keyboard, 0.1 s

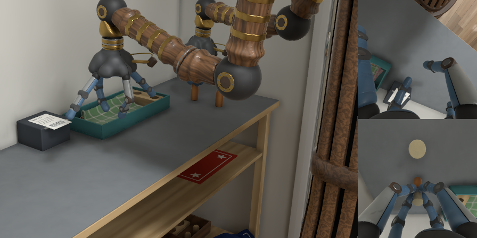R 85 617 1976, -9 99 6, -98 -7 -20, 17, tips 0 -17 179, 18 0 179, 0 20 179, -19 0 179. L -170 540 1430, 0 100 0, 70 0 -72, 50, tips 0 35 179, 146 0 157, 0 -35 179, -145 0 158. Base. Camera 700, 1 37 93, 100 -3 0

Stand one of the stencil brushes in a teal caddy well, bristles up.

R> r10 x15
